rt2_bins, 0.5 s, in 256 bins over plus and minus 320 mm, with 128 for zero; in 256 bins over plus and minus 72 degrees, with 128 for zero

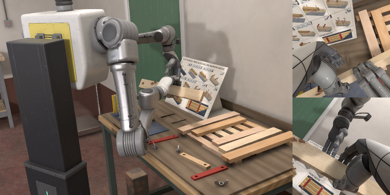R 520 -187 216, 82 -3 -57, 57 -9 82, 44, tips 13 19 134, 25 80 136, 6 80 135, -11 79 131. L 563 -152 252, -59 1 -81, -80 16 58, 49, tips 13 -18 134, 25 -83 135, 6 -84 135, -11 -84 131. Base. Camera -906 -996 716, 79 54 -31, 54 -84 -8

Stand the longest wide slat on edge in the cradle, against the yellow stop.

0 128 128 128 128 128 128 183 128 128 128 128 128 128 128 128 128 128 128 128 124 129 121 128 128 125 222 129 122 128 128 134 128 128 134 128 128 134 128 128 128 128
